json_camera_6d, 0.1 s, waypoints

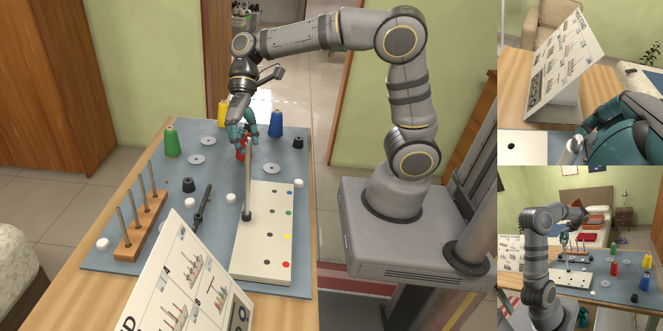R -1 -46 732, 32 88 35, -63 48 -61, 21, tips 13 16 105, 13 62 105, 6 37 62. Base. Camera 662, 3 -81 -59
{"arm": {"position": [-0.001, -0.046, 0.732], "rotation": [0.704, 0.030, -0.710, -0.634, 0.476, -0.609], "gripper": 0.021, "thumb": [0.013, 0.016, 0.105], "index": [0.013, 0.062, 0.105], "middle": [0.006, 0.037, 0.062]}, "base": [0.000, 0.000, 0.000]}

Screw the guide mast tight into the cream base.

{"arm": {"position": [-0.001, -0.045, 0.729], "rotation": [0.954, 0.028, -0.298, -0.231, 0.699, -0.676], "gripper": 0.021, "thumb": [0.013, 0.015, 0.104], "index": [0.013, 0.062, 0.105], "middle": [0.006, 0.037, 0.062]}, "base": [0.000, 0.001, 0.000]}
